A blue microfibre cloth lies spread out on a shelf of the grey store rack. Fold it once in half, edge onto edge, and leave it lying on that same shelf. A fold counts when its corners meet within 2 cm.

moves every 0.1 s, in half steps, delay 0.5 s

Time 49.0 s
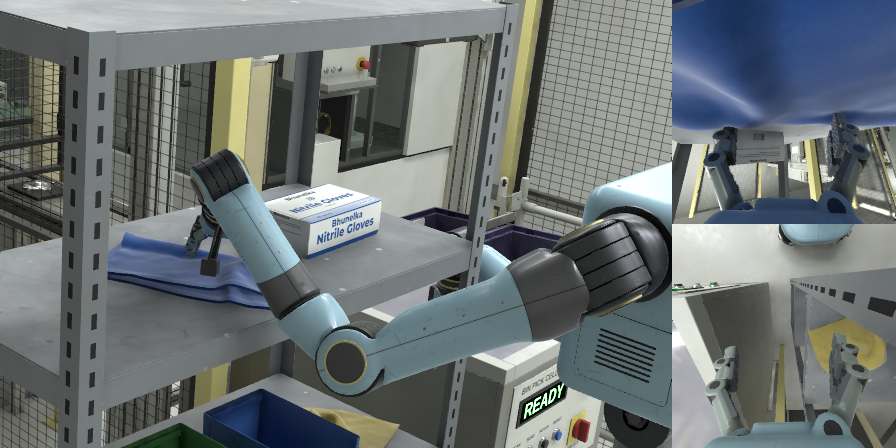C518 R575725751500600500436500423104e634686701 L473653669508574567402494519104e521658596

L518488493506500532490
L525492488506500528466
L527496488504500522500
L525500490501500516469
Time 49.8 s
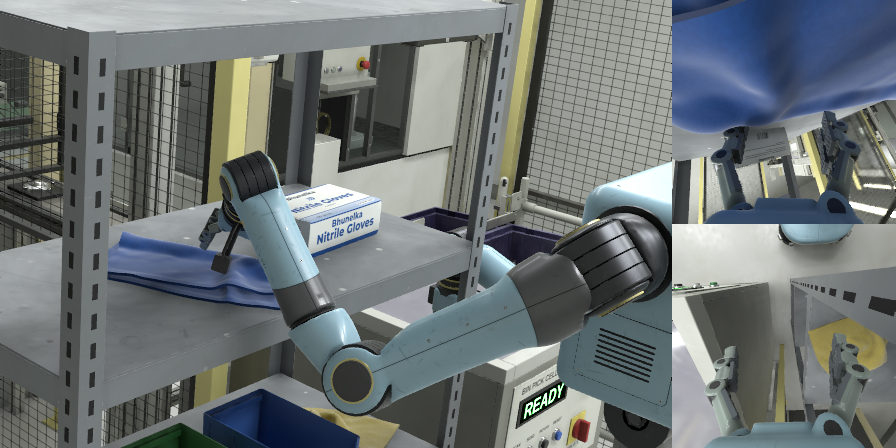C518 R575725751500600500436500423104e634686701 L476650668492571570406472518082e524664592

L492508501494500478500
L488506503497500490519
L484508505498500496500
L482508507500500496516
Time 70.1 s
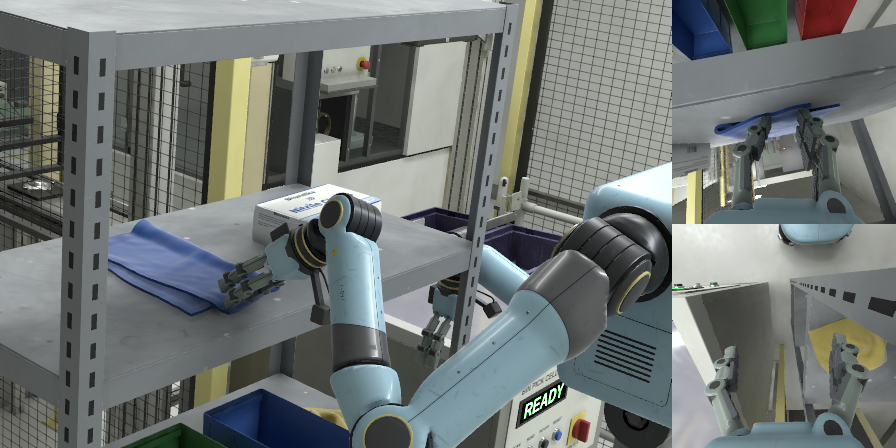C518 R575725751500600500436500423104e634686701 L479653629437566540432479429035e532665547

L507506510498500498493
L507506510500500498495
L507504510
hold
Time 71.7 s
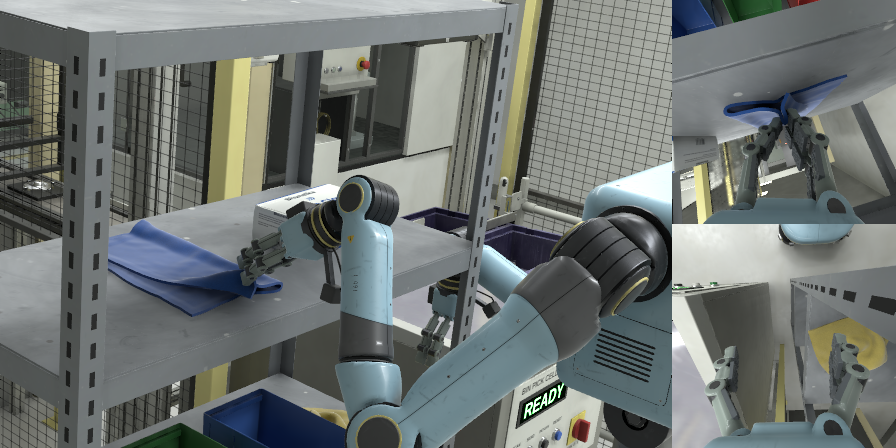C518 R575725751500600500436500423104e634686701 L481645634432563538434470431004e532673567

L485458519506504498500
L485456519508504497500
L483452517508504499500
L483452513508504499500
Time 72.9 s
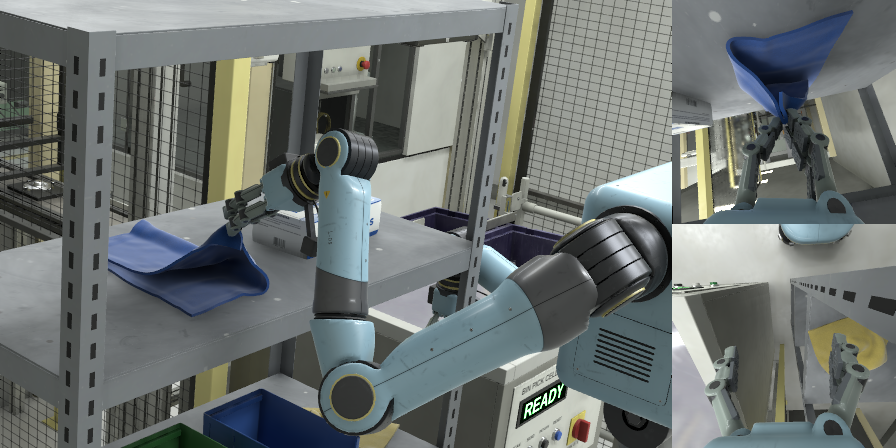C518 R575725751500600500436500423104e634686701 L474628640435560547430477432004e522663576

hold
hold
L501510490498498500500
L501520480496498502500
L500530470492500505500
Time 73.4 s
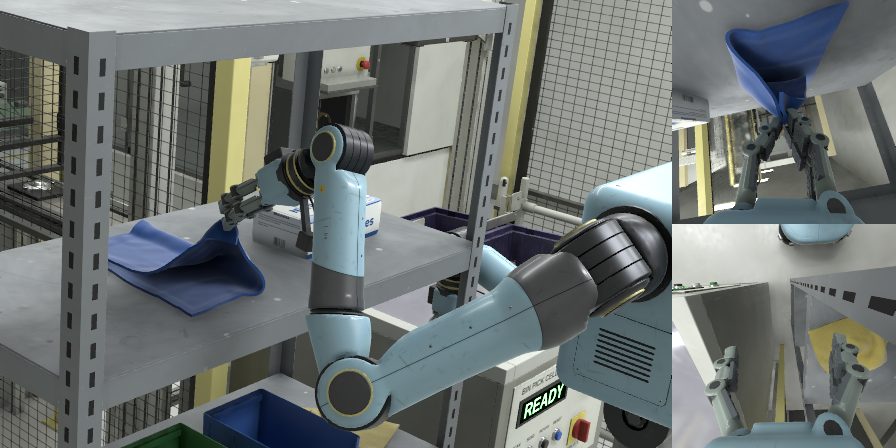C518 R575725751500600500436500423104e634686701 L473627639435560547430477432004e521662575

L499536466488500505500
L499542466486498505500
L500544468484496505500
L500544474484498505500
L500542478486498505500
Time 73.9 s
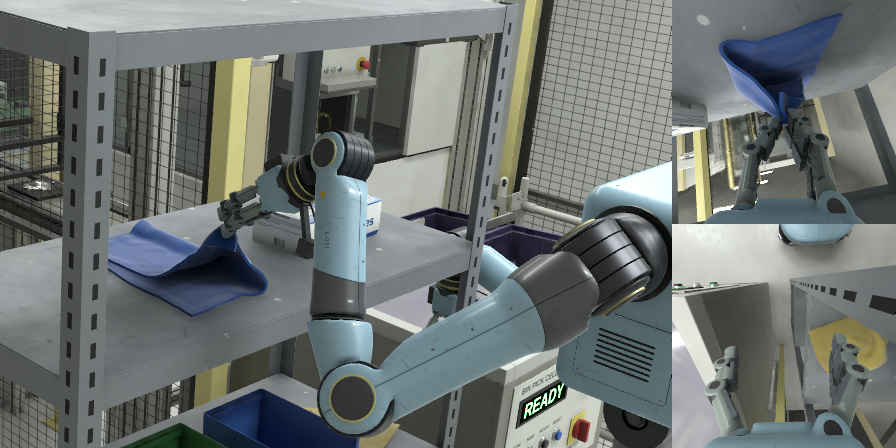C518 R575725751500600500436500423104e634686701 L473630637434560545431475432004e522662572

L501534484490498505500
L501524490494498502500
L502514494496500500500
hold
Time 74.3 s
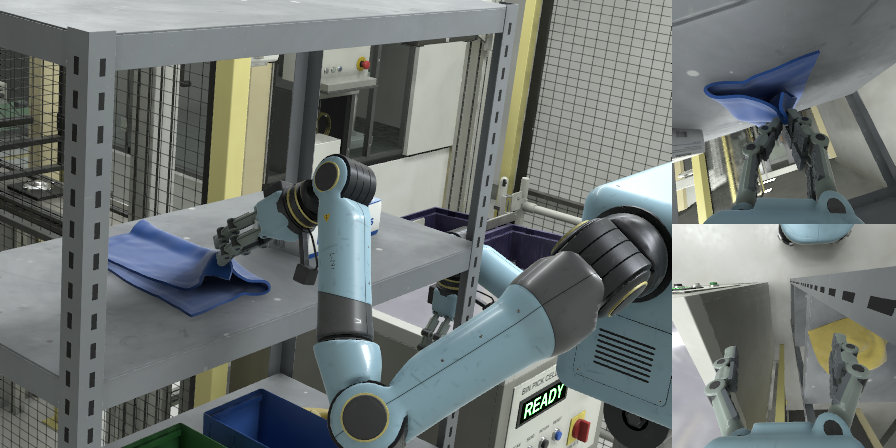C518 R575725751500600500436500423104e634686701 L472639630431562538433466434004e525664560

hold
hold
L499482508504500500500
L497464516508500499500
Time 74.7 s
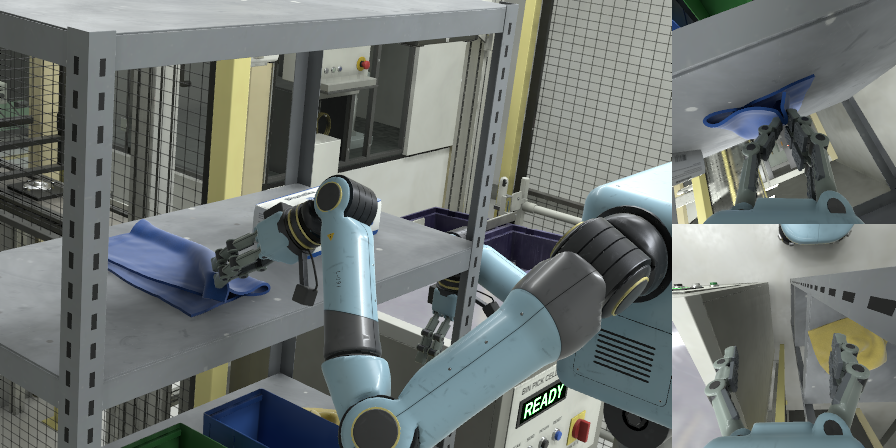C518 R575725751500600500436500423104e634686701 L472646627430563533434460436004e529666555

L492450523512500497500
L486444523514500497500
L479446516516498495500
L477452508514496495500
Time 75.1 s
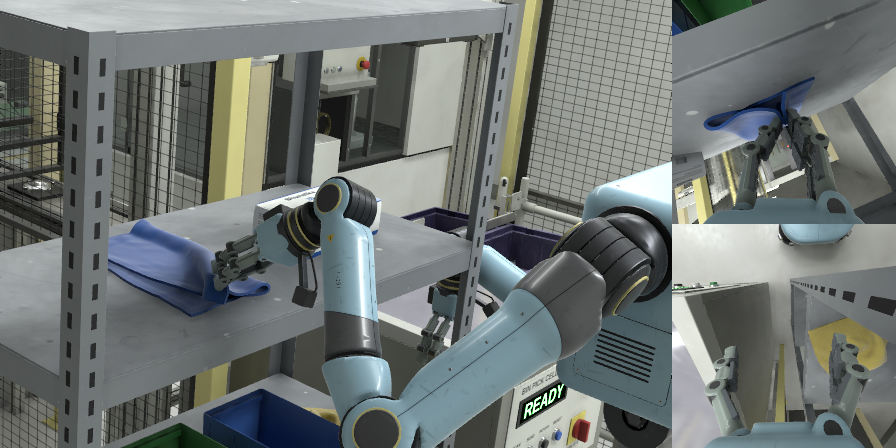C518 R575725751500600500436500423104e634686701 L472644628430562534434461436004e529666556

L473468494508496497500
L473486486502496500500
L478506478498496502500
L486522475494498504500
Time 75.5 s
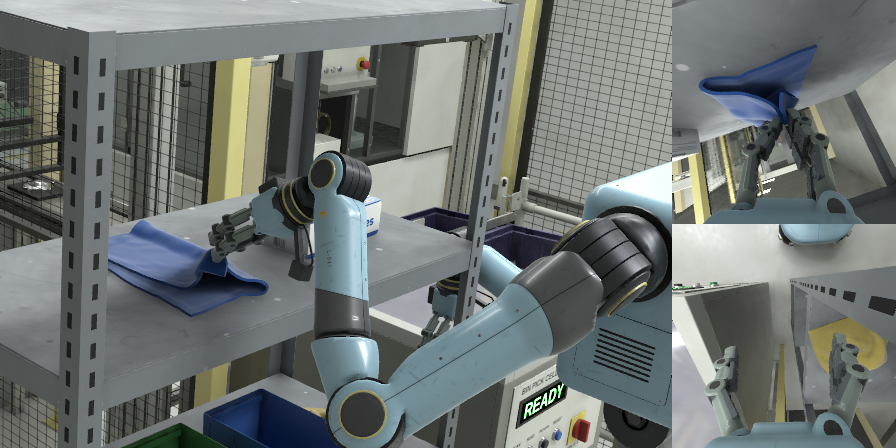C518 R575725751500600500436500423104e634686701 L470635632431561539433467433004e525664562

L496532474490498505500
L502538476490498503500
L509542481490500503500
L511542485490502503500
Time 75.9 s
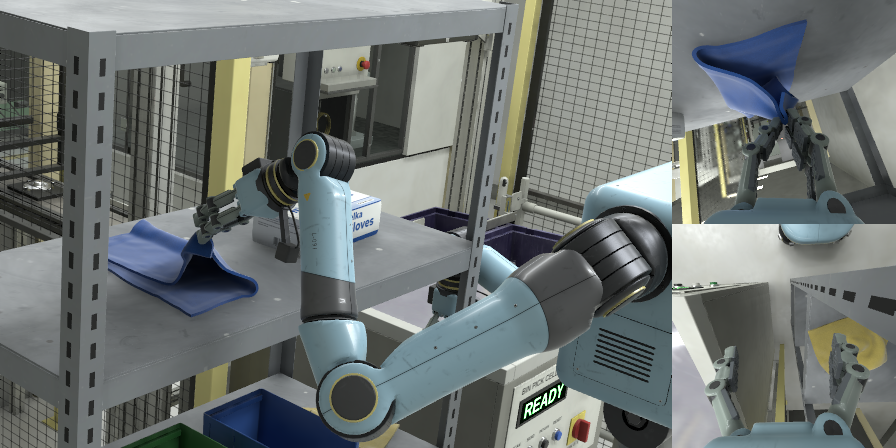C518 R575725751500600500436500423104e634686701 L464630631431561540434472430004e521659564

L515536491490502503500
L516530497490502503500
L512518501
L504506502
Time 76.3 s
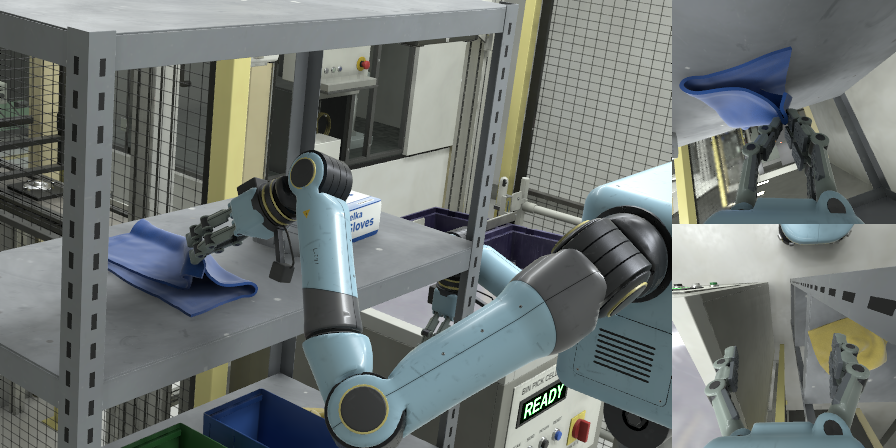C518 R575725751500600500436500423104e634686701 L463637625429561535436466431004e523659555

L500500500498500500500
hold
hold
L506492506
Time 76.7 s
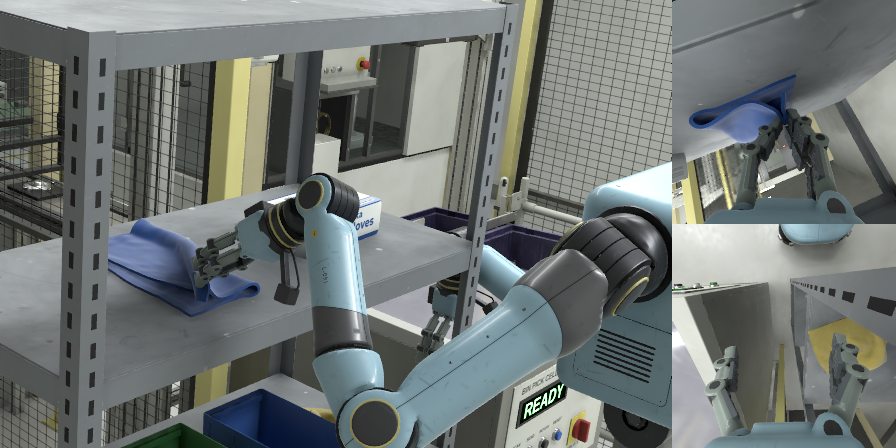C518 R575725751500600500436500423104e634686701 L466645624429562532436460435004e527662550

L513488513
L517496517498500502500
L517508517496500502500
L515522513494500502500
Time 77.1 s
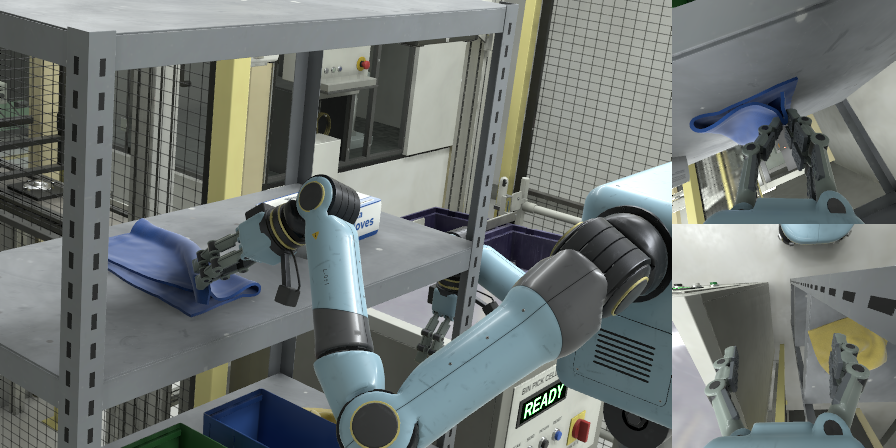C518 R575725751500600500436500423104e634686701 L466645624429562532436459435004e528663551

L513532509494498502500
L508532503494498502500
L506526502496500502500
L504516500
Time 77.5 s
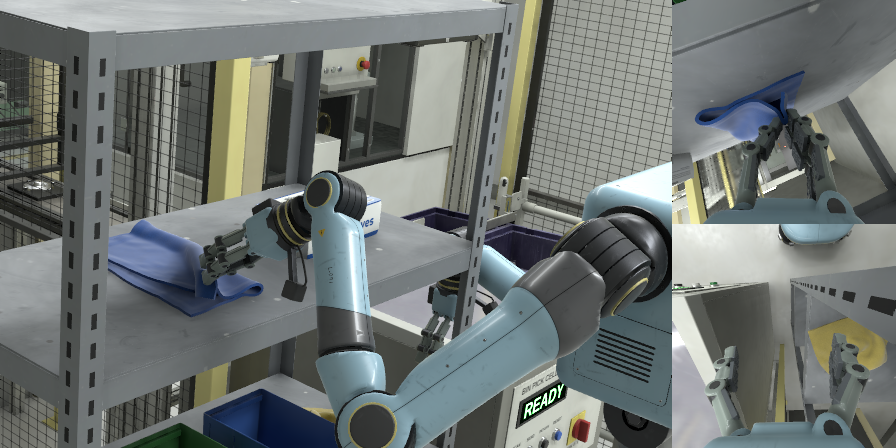C518 R575725751500600500436500423104e634686701 L469644627428562531436459435004e528665556

L502510500
L500504498
hold
hold
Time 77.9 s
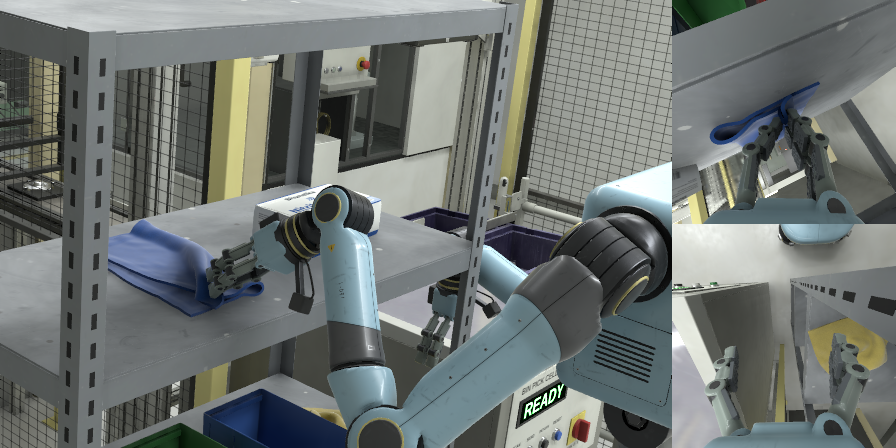C518 R575725751500600500436500423104e634686701 L471650628427562528437455437004e533673562

L498502496502500498510
L493504490506500496518
L491502489509500489500
L491502489513500485515
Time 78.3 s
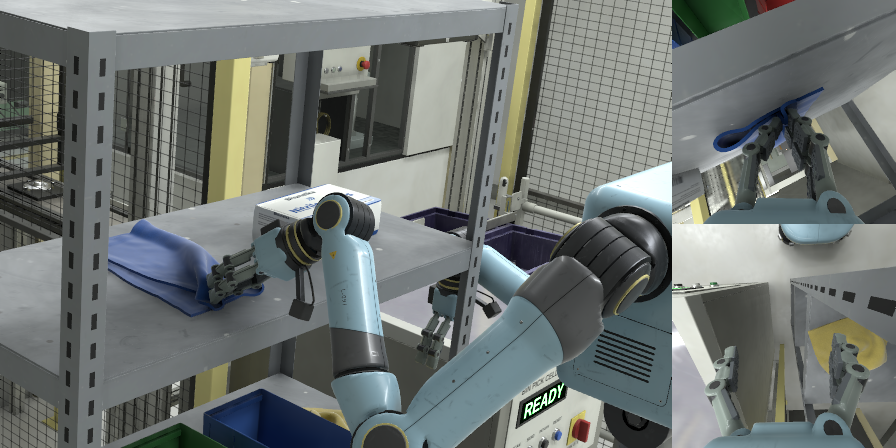C518 R575725751500600500436500423104e634686701 L471652628427562529437455437004e534674562

L491500489515500485500
L491500491513500487507
L493500492509500489500
L496502494
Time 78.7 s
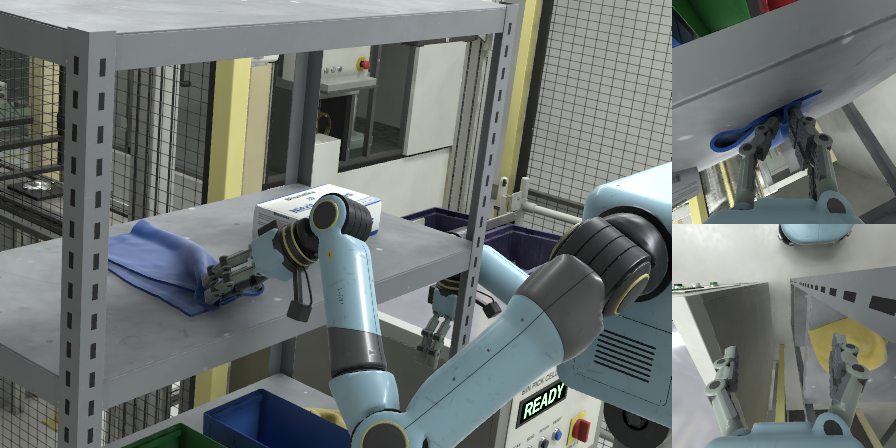C518 R575725751500600500436500423104e634686701 L470652627428562530436458436020e533672558

L498502496502500498500
hold
hold
L496500496502500498506
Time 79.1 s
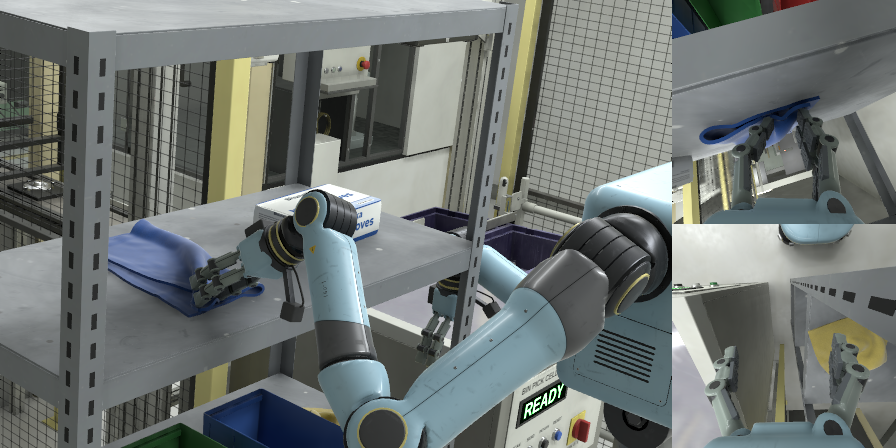C518 R575725751500600500436500423104e634686701 L468652626434566536433470432034e530664548

L496500494504500496508
L496500494496500502500
L498498498489500511500
L502496502481500519500
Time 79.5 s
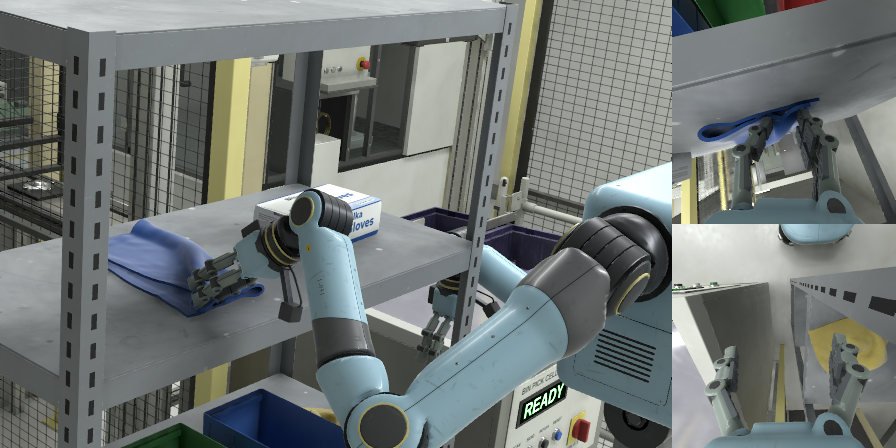C518 R575725751500600500436500423104e634686701 L468652625436567537432473432034e529661545

L502494504478500522500
L502496502483500515500
hold
hold
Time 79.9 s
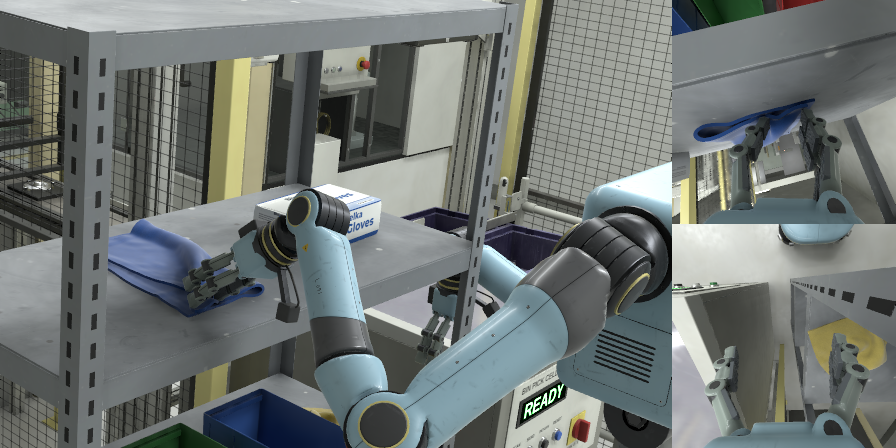C518 R575725751500600500436500423104e634686701 L467652624435567537432472432043e529660543

L498494498507500491500
L498490498515500485500
L498490496511500489500
hold
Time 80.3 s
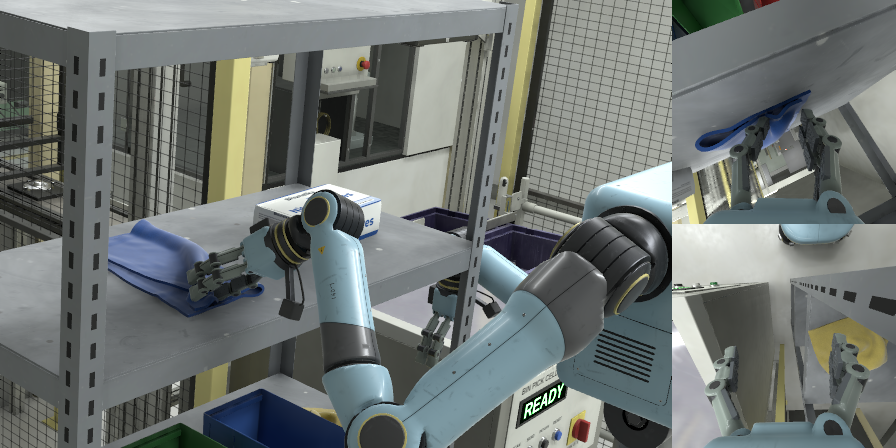C518 R575725751500600500436500423104e634686701 L468650625428562529437456436043e531667552

hold
L502498502
L502498504500500500503
L505488512
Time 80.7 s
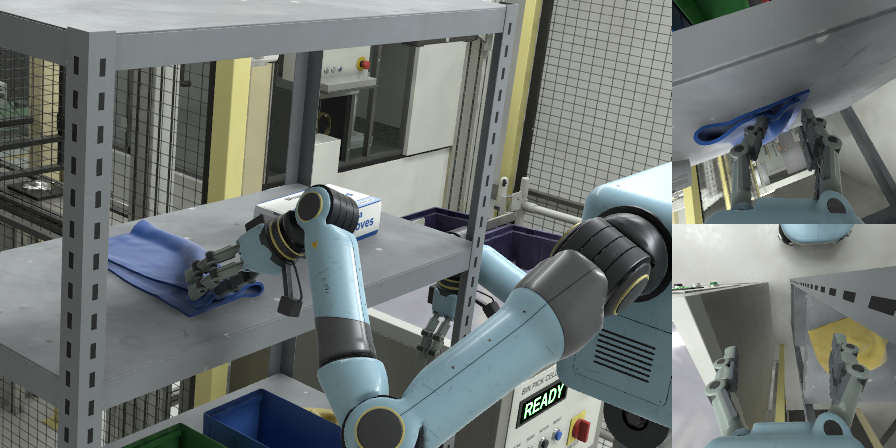C518 R575725751500600500436500423104e634686701 L467649625432565533434464434044e529664550

L508480523498500502500
L505488534496500504500
L503502536
L500518522500500498500
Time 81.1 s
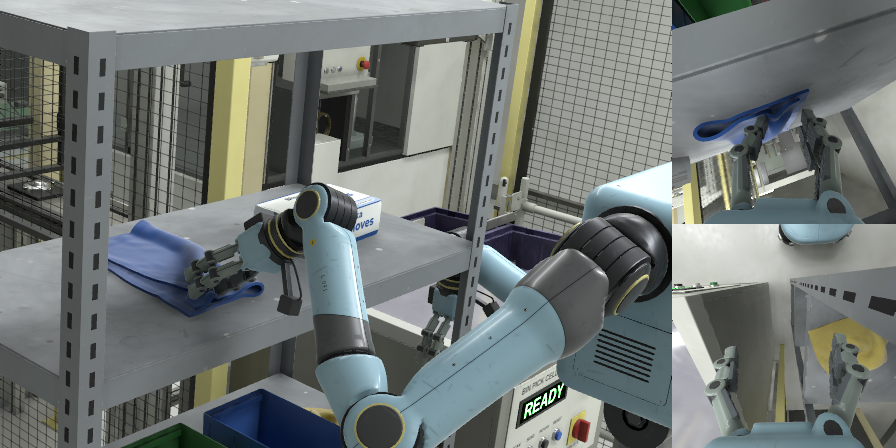C518 R575725751500600500436500423104e634686701 L467649625432565534434465434046e529663549

L498526506506500494500
L498524496515500487500
L500516494521500480503
L500508496517500485500
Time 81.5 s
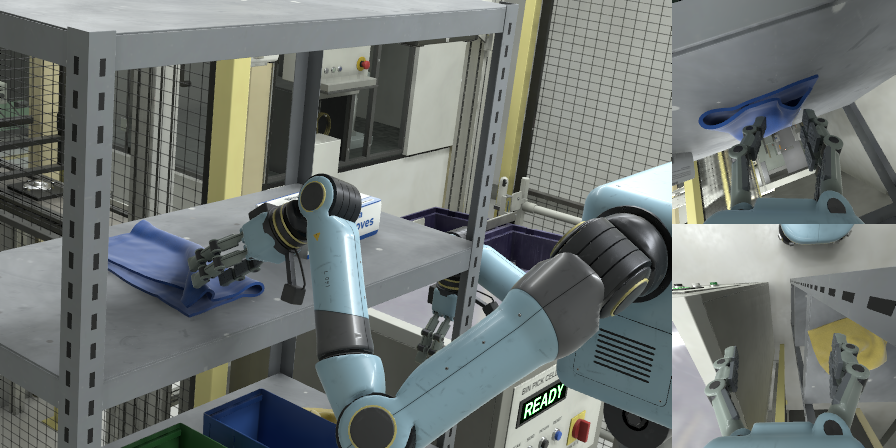C518 R575725751500600500436500423104e634686701 L468647630431565533434463434047e528667560

L498506496507500491510
L496504494504500496500
L493502492504500496509
L491502491504500496500
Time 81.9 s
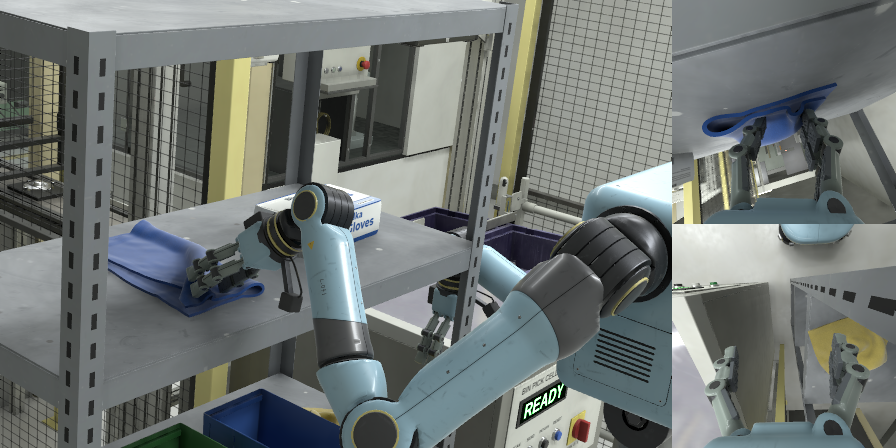C518 R575725751500600500436500423104e634686701 L468651631435567537432472432047e530670561

L491502493504500496500
L494500494
L498500498502500498500
hold
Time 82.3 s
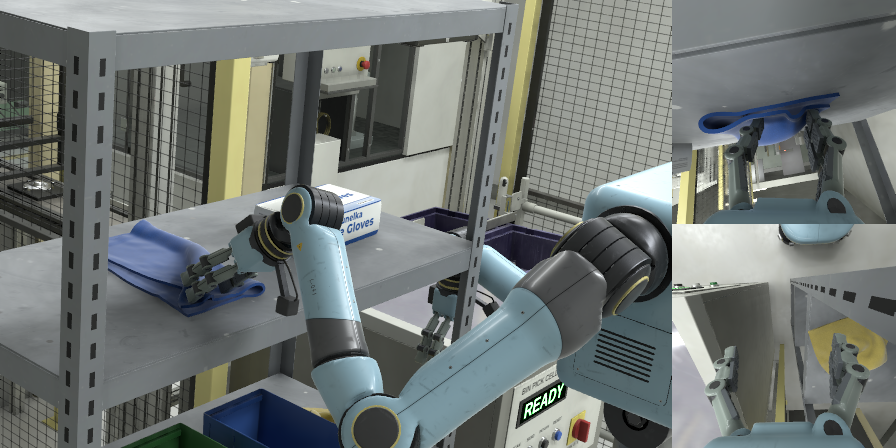C518 R575725751500600500436500423104e634686701 L467652631440568541431481430058e529665554

hold
L500494498
L500484500
L500470500
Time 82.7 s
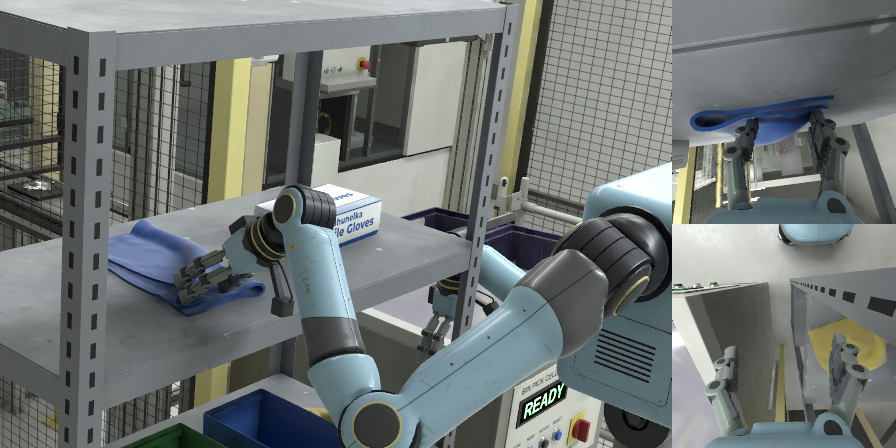C518 R575725751500600500436500423104e634686701 L466652630441569543430484430064e528662550

L500460500
L502470500
hold
hold
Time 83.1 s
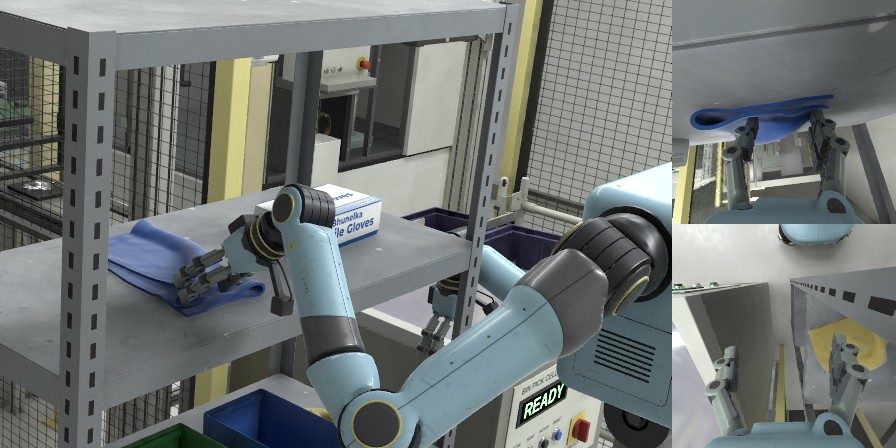C518 R575725751500600500436500423104e634686701 L466651629442569543431485430065e528662550

hold
L498488506498508500500
L495476514496518498500
L492472525494526494500
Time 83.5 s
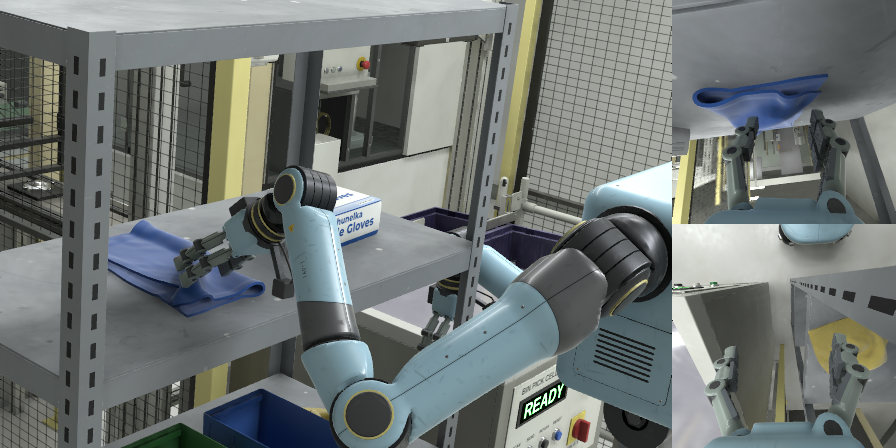C518 R575725751500600500436500423104e634686701 L466645630442569543430485430065e525660552

L490476531492532495497
L490484533492534495497
L490494533492534495500
L490500533492536495500
L490502533494536494500
